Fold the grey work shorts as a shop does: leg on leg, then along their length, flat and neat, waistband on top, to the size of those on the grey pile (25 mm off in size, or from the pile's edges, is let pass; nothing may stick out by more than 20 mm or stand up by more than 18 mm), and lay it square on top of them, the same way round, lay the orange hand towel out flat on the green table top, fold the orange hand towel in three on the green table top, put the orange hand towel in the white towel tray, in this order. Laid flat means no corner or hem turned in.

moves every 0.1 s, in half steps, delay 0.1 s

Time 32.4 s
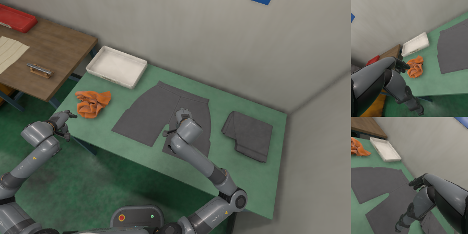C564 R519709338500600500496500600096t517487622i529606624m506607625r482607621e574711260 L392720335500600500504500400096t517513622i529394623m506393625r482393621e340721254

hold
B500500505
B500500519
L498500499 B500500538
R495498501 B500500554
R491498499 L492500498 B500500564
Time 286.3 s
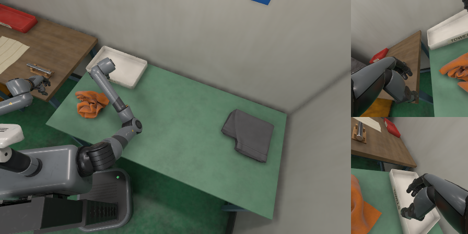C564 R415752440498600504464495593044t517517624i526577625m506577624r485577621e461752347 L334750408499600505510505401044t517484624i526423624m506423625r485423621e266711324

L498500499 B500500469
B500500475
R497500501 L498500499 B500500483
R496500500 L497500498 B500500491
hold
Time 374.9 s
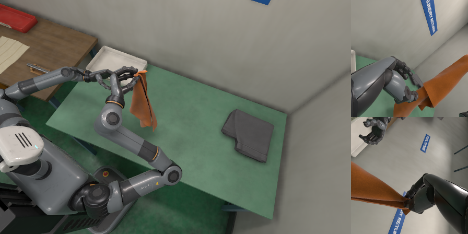C564 R468658367571513570432482572000t518536624i524553626m506553625r487548621e508714286 L430719399575511434434501425045t517484624i526422625m506422625r485423621e301721368

R468498495500500504500 L480504514508500507500
R468498495501500505500 L480506514508500507500
R465498496501500505500 L480504514509502508500
R464498495501500505500 L481506517509500508500
R463498497501500505500 L481506517511500509500
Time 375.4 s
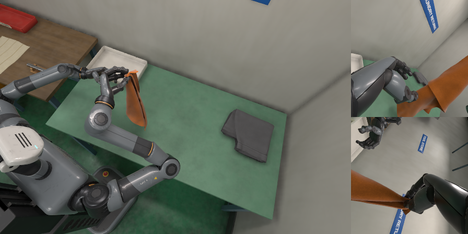C564 R459657366570515570433478571000t518536624i524553626m506553625r487548621e505710292 L426721403574520435433503425045t517484624i526422625m506422625r485423621e299718367

R463498497501500505500 L484506516510500511500
R464500498501500505500 L486506515512500512500
R463504499500500507500 L486508515512500512500
R464510502501500510500 L486510515512500512500
R463526511502502513500 L488510516513498514500
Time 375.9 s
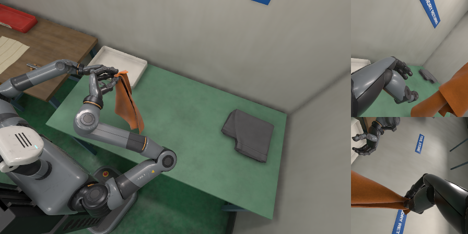C564 R449658366569519570435473571000t518536624i524553626m506553625r487548621e501707299 L421724408571534438433504426045t517484624i526422625m506422625r485423621e298714367

R466542522502502513500 L489510515513498514500
R477550528503502511500 L489510515514500515500
R491550532501502510500 L490510517514500515500
R503548534500502507500 L491510516516498516500
R511544537501504505500 L494512515516498516500
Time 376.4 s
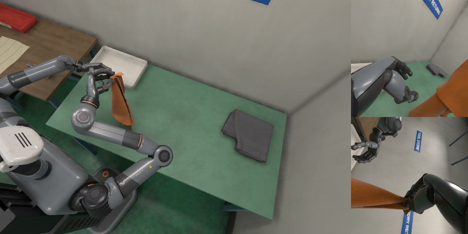C564 R445672375568524569440466572000t518536624i524553626m506553625r487548621e498713301 L418728413565553446433505425045t517484624i526422625m506422625r485423621e298706368

R521544540501504505500 L494512515516500516500
R526544543501502505500 L495514516516500516500
R533546547501502505500 L500514516516498516500
R536546549501504505500 L503514515518498517500
R539544548 L503514515518498517500
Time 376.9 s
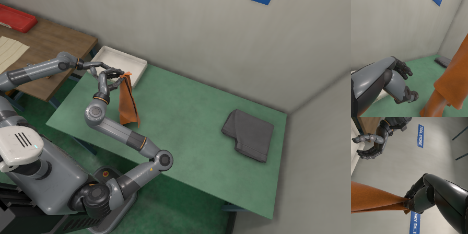C564 R453685387570527567444462574000t517536624i524553625m506553625r487547621e499722297 L418732418555570456433506426045t517484624i526422625m506422625r485423621e300701369

R539542548502502504500 L503516515515498518500
R537542547501502505500 L505516515515498518500
R536542549501504505500 L508516514516498516500
R533540547501504505500 L508518514516498516500
R529540545 L506518513516498516500
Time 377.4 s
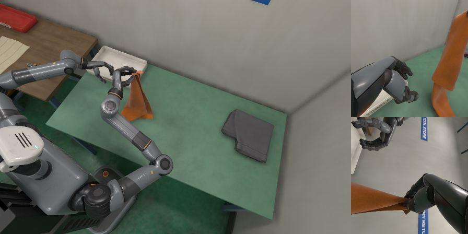C564 R462695398570529565448459575000t517536624i524553625m506553625r487547621e498729294 L419737422545583466433506426045t517484624i526422625m506422625r485423621e303701372

R529538542501502503500e498512496 L506516513516498516500
R530536540502502504500e497510498 L508514514516498516500
R530534540502502504500e495512501 L509512512514498515500
R528534539501502503500e491512504 L509514512513498514500
R524532537501502503500e491512504 L509514512513500514500
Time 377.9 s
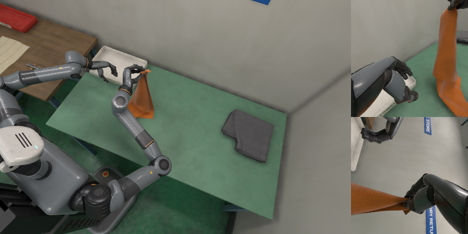C564 R471706411571531563451457576000t517536624i524552625m506553625r487547621e497732294 L421742426531593480433506426045t517484624i526422625m506422625r485423621e307705376

R524528535e492508507 L509512512514500513500
R524528535501502503500e492508507 L509510512512498512500
R523526532e491506508 L511510513512498512500
R521524531501502503500e489506507 L512510512509498512500
R521522528e489508507 L511508509509498512500
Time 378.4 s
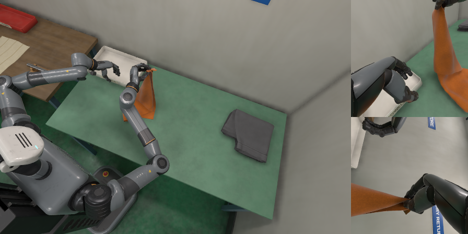C564 R477713420571532562453455576000t517536624i524552625m506553625r487547621e494734296 L423745430521597490434506425045t517484624i526422625m506422625r485423621e313709380

R519520527502502501500e491506508 L511508509510500511500
R518520524e492504507 L511508509508500509500
R516516523501500503500e492502507 L511506509508500507500
R516516521501500503500e492504507 L510506506508500507500
R515514518e493504508 L510506506508500507500
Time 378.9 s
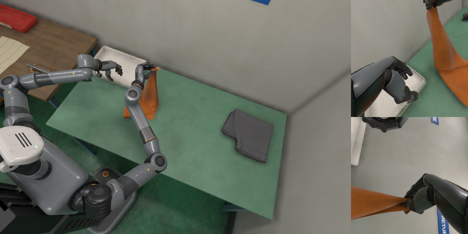C564 R482719426572532562454454576000t517536624i524552625m506553625r487547621e492735298 L426747432513599498433507426045t517484624i526422625m506422625r485423621e318711383

R513512517502502501500e493502508 L510506506507498508500
R512512516 L509506505505498507500
R510512515 L508504507504500505500
R510510515501500503500 L506504506504500505500
R511508513 L507502504506500506500
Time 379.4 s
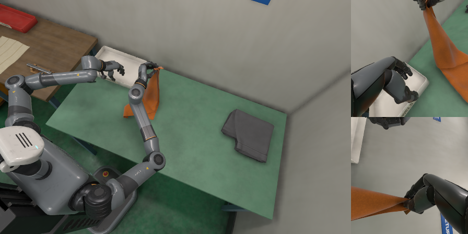C564 R485722430572533561456453577000t517536624i524552625m506553625r487547621e490736300 L428748434507600503433507426045t517484624i526422625m506422625r485423621e322713385

R509508512 L507504504504500505500
R509510512500502500500 L507504504504500505500
hold
L502500501
hold
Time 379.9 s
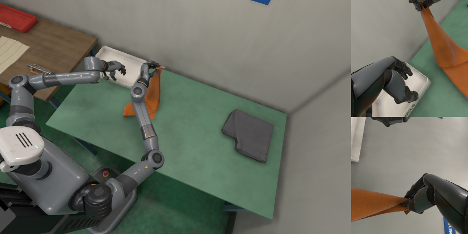C564 R487723432572533561456453577000t517536624i524552625m506553625r487547621e488736301 L429749435504600505433507426045t517484624i526422625m506422625r485423621e324714386

hold
R502500501
hold
hold
hold
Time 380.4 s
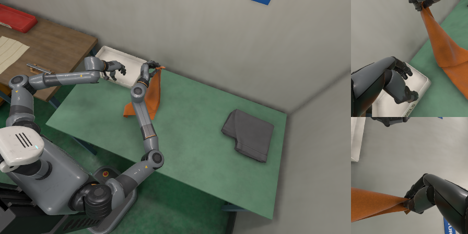C564 R487723432572533561456453577000t517536624i524552625m506553625r487547621e488736302 L429749435504600505433507426045t517484624i526422625m506422625r485423621e324714386

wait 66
R501498498501498503500 L503500495500502500500t500498500i500502500m500501500r500501500
R501498498501496503500 L507502492500506500500t500496500r500502500
R503498499501494503500 L511502490500510500500t500492499i500505499m500502500
R504498500501494503500 L512502488500510500500t500499500i500501500
R504498500501492503500 L514502485500512500500
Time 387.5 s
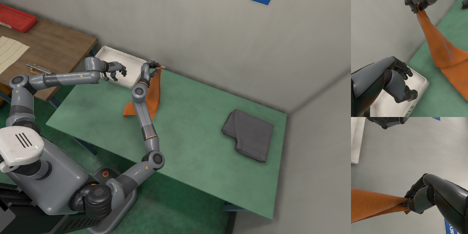C564 R488723433569534564454452575000t517536624i524552625m506553625r487547621e489736300 L431750433505600505428507431038t517480624i526426625m506424625r485424621e325714386

R503498499501490503500 L515504483499512502500t500503500
R503496499500490504500 L518506481499514502500
R505496499500490504500 L519508479499516502500
R507496500501488505500 L523510476499520502500
R507498500500486507500 L527510474497522501500
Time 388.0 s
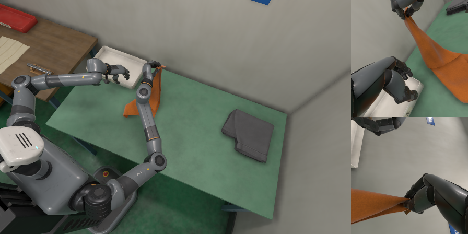C564 R488723433561536570449450570000t517536624i524552625m506553625r487547621e492735298 L436751428504600504419505441040t517482623i526425625m506425625r485424621e327716387

R509498501500484507500 L530512469497524501500e513498505
R509496501500482507500 L534514466499526502500e518502506
R510496499500482507500 L537516464499528502500
R510496499500482507500 L539520460499528502500
R509498501499480509500 L540522459499530502500
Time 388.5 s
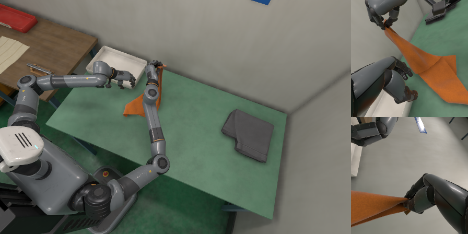C564 R490722433545540580442445560000t517536624i524553625m506553625r487547621e496732295 L446756417503600501406503465040t517482623i526425625m506425625r485424621e333717388

R509498501498480511500 L542526460499530502500
R510496499497480512500 L545530459499532502500
R510496499496482511500 L546532457499532502500
R511496497496482511500 L546532457499530502500
R510496499495482513500 L545532459500528500500
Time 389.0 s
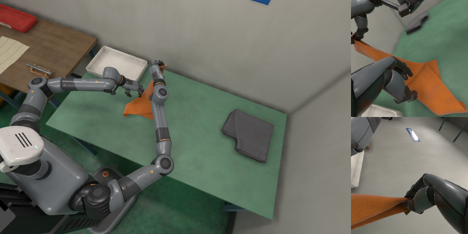C564 R492722433528546584438441552000t517536624i524553625m506553625r487547621e501724293 L457764407501600500400501491041t517482623i526425625m506425625r485424621e344722389

R508496498496484511500 L542534460500526500500
R508496498497484510500 L540532463500524500500
R507498500497486510500 L539530465502522501500
R510498499495488509500 L535530467502518501500
R507500500495488509500 L532528470500516500500
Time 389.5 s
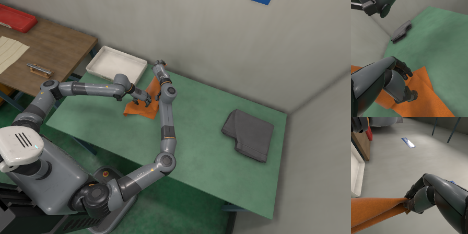C564 R494721433511551585438437546000t517536624i524553625m506553625r487547621e503716294 L468772396500600501401500513041t517482623i526425625m506425625r485424621e355727389

R505498499495490509500 L528526475500514500500
R504498500496492507500 L525524477500512500500
R505498499497494505500 L522522478500512500500
R504500500497494505500 L520518482500510500500e524500498
R504500500497494505500 L518514485500508500500
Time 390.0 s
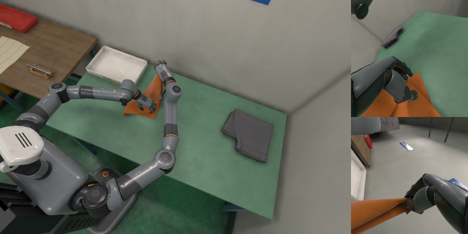C564 R495721433501554584439434543000t517536624i524552625m506553625r487547621e502712296 L475779390500600500403500525041t517482623i526425625m506425625r485424621e363729387

R503498499497496505500 L514514487500506500500
R503498499498496503500 L513514489500506500500
hold
hold
hold
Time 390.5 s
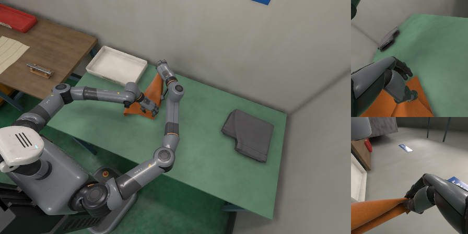C564 R496721433498555583439433543000t517536624i524552625m506553625r487547621e502710297 L477781388500600500404500529041t517482623i526425625m506425625r485424621e366730386

R498500499 L498500499
hold
L500500500
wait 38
L500504500500502500500
L502510501500504500500
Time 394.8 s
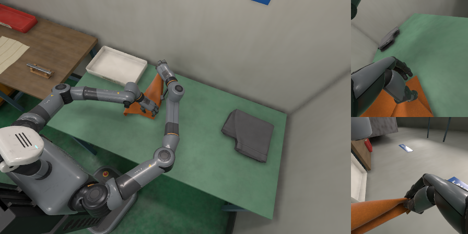C564 R496721433498555583439433543000t518536624i524552625m506553625r487547621e502711297 L477781388500600500404500529041t517482623i526425625m506425625r485424621e366730386

L503516502500506500500
L503522499500508500500
L503524499500508500500
L500524500500506500500
L500518500
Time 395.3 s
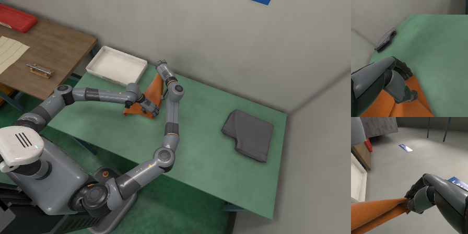C564 R496721433498555583439433543000t518536624i524552625m506553625r487547621e502711297 L478787389500600500406499535041t517482623i526425625m506425625r485424621e368732385

L498512499500502500500
L500506500
hold
hold
hold
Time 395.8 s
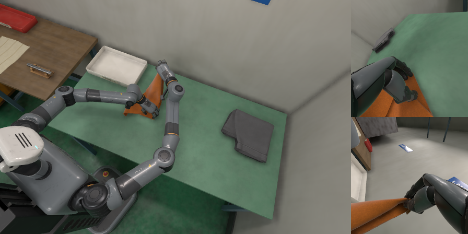C564 R496721432498555583439433543000t518536624i524552625m506553625r487547621e502711297 L478789388500600500407500536040t517482623i526425625m506425624r485424621e368732385

L498504499
Li500499499
L500506500
L500508500
Lm500499500
L498508499
Li500500501
L500510500m500499501
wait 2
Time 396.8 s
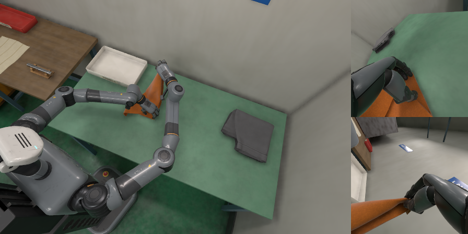C564 R496721432498555583439433543000t518536624i524552625m506553625r487547621e502711297 L478789388500600501407500536040t517482624i526425625m506425625r485424621e368733385

hold
Lt501499501i500499500m500498501
L497510501i500498500
Lt500497500i500502500m500502500r500503500
Lt500494500i500505500m500505500r500505500
L500510500r500505500
Lt500494500i500505500m500505500r500505500
Lt500494499i500505500m500505500r500505500
Lt500493499i500505500m500505500r500505500
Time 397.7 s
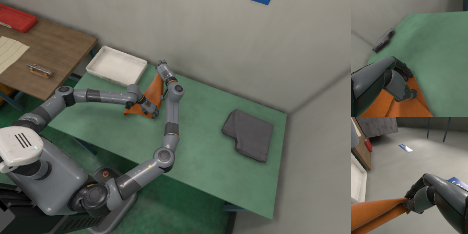C564 R496721432498555583439433543000t518536624i524552625m506553625r487547621e502711297 L478789388500600501407500536031t516478624i526430625m506431624r485431621e369732385

Li500505500m500505500r500505500
Li500505500m500504500r500505500
Lt501496500i500505500m500504500r500505500
Li500505500m500504500r500505500
L497512501t501496500i500505500m500504500r500505500
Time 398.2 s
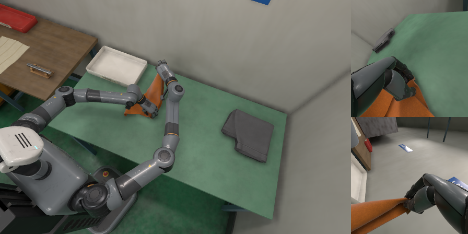C564 R496721432498555583439433543000t518536624i524552625m506553625r487547621e502711297 L478789388500600501407500536017t516472623i525438625m506438624r486439621e369733385

Lt500495500i500505500m500504500r500506500
Li499505500m500504500r501506500
Lt500494500i499506500m500504500r501506500
L497510501t501499499i499506499m500505500r501506500
Li499507499m500505500r501506499
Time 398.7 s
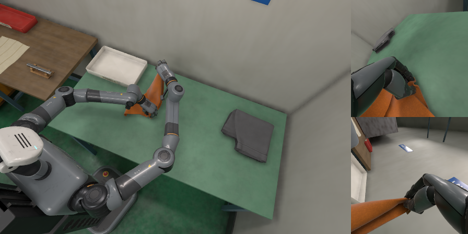C564 R496721432498555583439433543000t518536624i524552625m506553625r487547621e502711297 L478789388500600501407500536010t516471624i524445625m506443625r487448622e368732385

Li499507499m500505500
Lm500500499
L497512501t501487497i500506497m500503498
Lt502476493i499511495m500506497
Lt503468488i499514492m500508496
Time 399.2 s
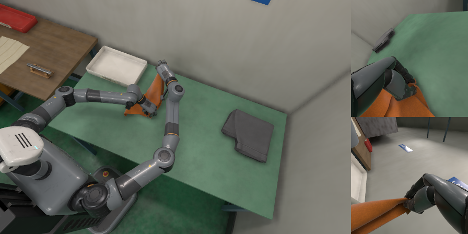C564 R496721432498555583439433543000t518536624i524552625m506553625r487547621e502711297 L478789388500600501407500536004t517469623i524450624m506447623r487452621e369733385

Lt503471489m500506498
L500510500i499515493m500506498
hold
L501510498t503472489i499517493m500507497
L501510498i499518493
L501510498m500507497
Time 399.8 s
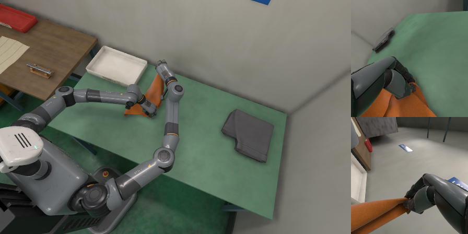C564 R496721432498555583439433543000t518536624i524552625m506553625r487547621e502711297 L478789388500600501407500536002t518468623i524449625m506449623r487452621e369733385

L503510499t503470488i499518492m500507497
Li499518492m500508497
L501510498t503468488
hold
L501510498t503468487
Lt503468487i498519491m500508496
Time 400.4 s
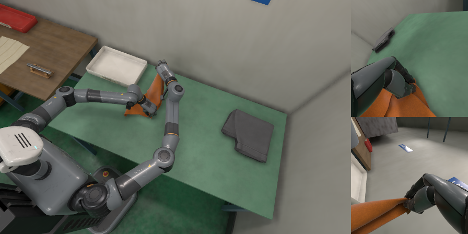C564 R496721432498555583439433543000t518536624i524552625m506553625r487547621e502711297 L478789388500600501407499536001t517468624i524450625m506450624r487452621e369732384

L503510499
hold
hold
L501510498
hold
hold
L501508498
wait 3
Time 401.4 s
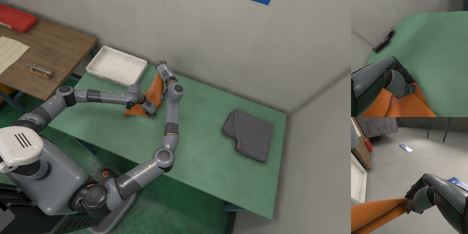C564 R496721432498555583439433543000t518536624i524552625m506553625r487547621e502711297 L479789388500600501407499536001t517468624i524450625m506450624r487452621e370732384

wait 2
R502500501500502500500 L499502497
R501500503498504499500 L499496497498502499500
L499490497498502496500t503468487
R498498499501504498500 L499484497
R498498499501504498500 L499480497499500497500
R498496499501506498500 L498476496499500497500
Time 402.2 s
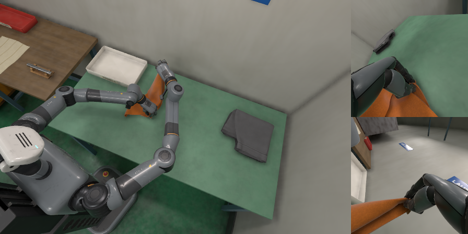C564 R496721433502556583440434545000t518536624i524552625m506553625r487547621e502711296 L479786387501600500407501536001t517467624i524450625m506450624r487452621e368732385

R500496500501506498500 L498476496498502496500
R500498500499506497500 L497476498
R499498502499506497500 L496476495498502496500
R497496501501506498500 L496472495
R497496501501508498500 L494470494498502496500
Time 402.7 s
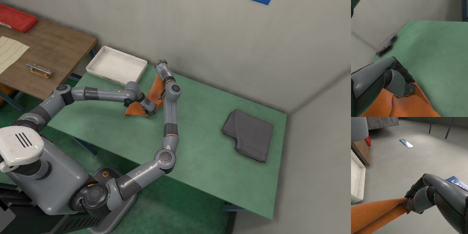C564 R496720433507555583441435548000t518536624i524552625m506553625r487547621e503712295 L478779387504600498407505537001t517467624i524450625m506450624r487452621e366730386

R499494502501510498500 L495466493498504496500
R499494502499510497500 L492464493497504494500
R497494501499510497500 L491462492497504494500
R497494501499510497500 L486460487496504495500
R496494502499510497500 L486456485497504494500
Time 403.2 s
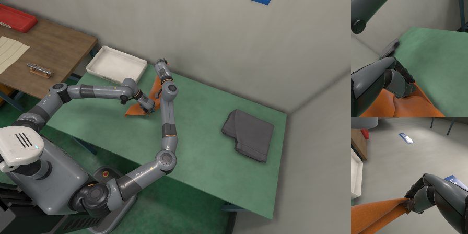C564 R496719434515555582444436553000t518536624i524552625m506553625r487547621e503712294 L476771385509599495409510540001t518467624i524449625m506450624r487452621e362729387

R498492503502512497500 L484456484497504494500
R498492503502514497500 L481452484497506494500
R496492502499514497500 L480450483497506494500e475484506
R495492504499514497500 L476450481495506493500e471482506
R495492504499514497500 L474448480495506493500
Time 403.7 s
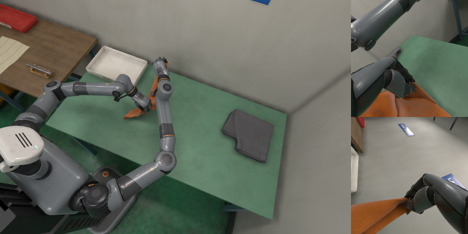C564 R496717435527554579449438560000t518536624i524552625m506553625r487547621e502714295 L470757380516598491412518544001t518467624i524449625m506450624r487452621e355725389

R497494505499514497500 L472448481495506493500
R497492505499516497500 L471448483495506493500
R495494504498516496500 L471450483495506493500
R494492506498516496500 L470450485495508493500
R494492506499516497500 L466452487495508493500
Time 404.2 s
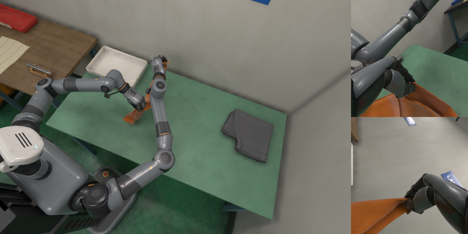C564 R495715436539555574456440567000t518536624i524552625m506553625r487547621e500715298 L464744376522597487416525547001t518467624i524449625m506450624r487452621e346723389

R494492506498516499500 L463452488495508493500
R493494505497516498500 L461452487493508492500
R493492505498516496500 L460452488493510492500
R494494506499516497500 L458454489495508493500
R494494506498514499500 L458458489494508494500
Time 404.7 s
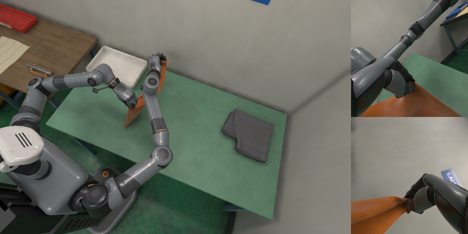C564 R494713437550555567465442574000t517536624i524552625m506553625r487547621e497714302 L453731372528594481422534552001t518467624i524449625m506450624r487452621e337721388

R495496504498514499500e490488513 L458460489494508494500
R494496503499514497500 L457464491495508493500
R494496503499514497500 L458466492494508494500
R494494503498512499500 L460470493494508494500e468494491
R495496504498512499500 L461474496494506494500
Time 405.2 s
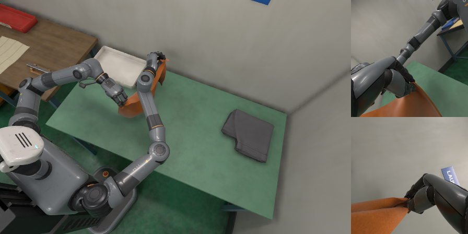C564 R493712438560555559475443579000t517536624i524552625m506553625r487547621e494712306 L441720370533591474428542556001t518467624i524449625m506450624r487452621e328720386

R497498505497512498500 L463478497496506495500
R495498504498510499500 L467482497496506495500
R494496503498510499500 L469484498498508496500
R497498501499510497500 L469486501497508498500
R496498502499508497500 L469488501498506499500
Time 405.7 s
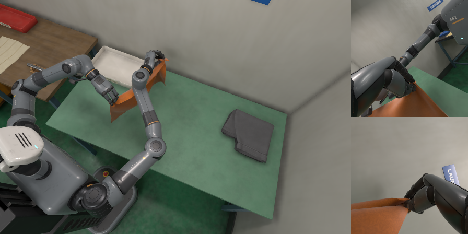C564 R492711439565555552482445581000t517536624i524552625m506553625r487547621e490711310 L432715369535589469433547558001t518466624i524448625m506450624r487452621e322720383

R496498502500508500500 L472490500498506499500
R497498501500508500500 L474492501498506499500
R497498501498506499500 L476494502498506499500
R499498502498506499500 L478492501498506499500
R497498501 L480492502498504499500
